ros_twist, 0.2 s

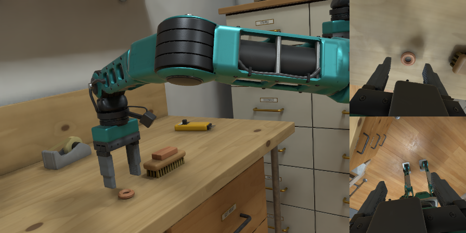R 406 56 216, 0 0 -100, 0 -100 0, 94. L 311 652 51, 0 0 -100, 71 -71 0, 68. Camera -437 601 327, 97 -10 -20, -13 -99 -11

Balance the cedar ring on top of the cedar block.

right_twist: {linear: {x: 0.000, y: 0.000, z: 0.000}, angular: {x: 0.00, y: 0.00, z: 0.00}}
right_gripper: {position: 0.094}
left_twist: {linear: {x: -0.001, y: 0.000, z: -0.015}, angular: {x: 0.00, y: 0.00, z: 0.00}}
left_gripper: {position: 0.068}
